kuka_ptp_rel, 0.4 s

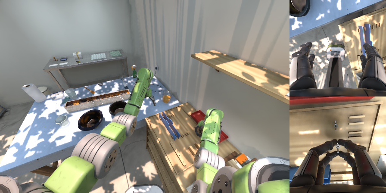R joints 36 1 52 43 140 119 -93, 461 -474 87, -1 0 -100, -95 -30 1, 0, tips 19 -7 146, 18 7 146, -18 7 146, -18 -6 146. L joints -23 65 -11 62 113 156 -134, 636 -38 289, 0 0 -100, 0 -100 0, 126, tips 18 74 147, 18 -74 147, -18 -74 147, -18 74 147. Torso joints 847. Base. Camera 118 -7 849, 73 -4 -69, -6 -100 0

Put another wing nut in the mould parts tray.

R: PTP_REL {A1 -0.49, A2 3.29, A3 -7.80, A4 -1.76, A5 4.58, A6 -8.88, A7 3.33}
